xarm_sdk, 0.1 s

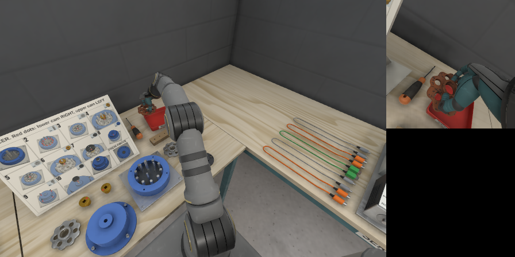R 644 -161 144, 3 25 -97, 99 -13 0, 21, tips 14 16 91, 14 61 92, 5 38 53. Base. Camera 1 104 670, 52 -47 -71, -67 -75 0
arm.set_servo_cartesian([643.8, -161.3, 143.7, 180.0, -14.8, 82.3])
arm.set_gripper_position(220)
arm.move_thumb(13.8, 16.1, 90.9)
arm.move_index(13.8, 61.2, 91.7)
arm.move_middle(5.2, 38.0, 52.6)
base.move(0.0, 0.0, 0.0)

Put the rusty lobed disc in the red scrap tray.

arm.set_servo_cartesian([651.2, -177.9, 130.3, 180.0, -14.7, 72.8])
arm.set_gripper_position(61)
arm.move_thumb(14.8, 29.1, 86.8)
arm.move_index(15.8, 48.4, 86.6)
arm.move_middle(5.2, 38.0, 52.5)
